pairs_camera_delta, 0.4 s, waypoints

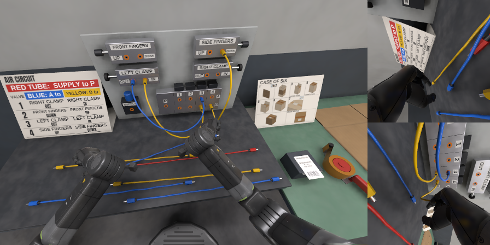R 149 54 676, 68 33 65, -21 -77 61, 11, tips 15 28 125, 15 65 125, 6 44 74, -10 40 66, -21 39 60. L -372 175 567, -67 64 38, 36 73 -58, 11, tips 15 -28 125, 15 -65 126, 6 -44 74, -10 -40 66, -22 -39 59. Base. Head 0 48. Camera 619, 0 -67 -74

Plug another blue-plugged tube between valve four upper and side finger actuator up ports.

R: position x=-2 y=+1 z=+27 rotation rx=+0.0 ry=-0.7 rz=-0.5 grip=+1 thumb thumb_x=+0 thumb_y=+0 thumb_z=-1 index index_x=+0 index_y=+0 index_z=+0 middle middle_x=+0 middle_y=+0 middle_z=+0 ring ring_x=+0 ring_y=+0 ring_z=+0 little little_x=+0 little_y=+0 little_z=+0 | L: position x=-1 y=+15 z=+16 grip=+1 thumb thumb_x=+0 thumb_y=+0 thumb_z=+0 index index_x=-1 index_y=+0 index_z=+0 middle middle_x=+0 middle_y=+0 middle_z=+0 ring ring_x=+0 ring_y=+0 ring_z=+0 little little_x=+0 little_y=+0 little_z=+1 | base forward=+0 left=+0 turn_left=+0.0
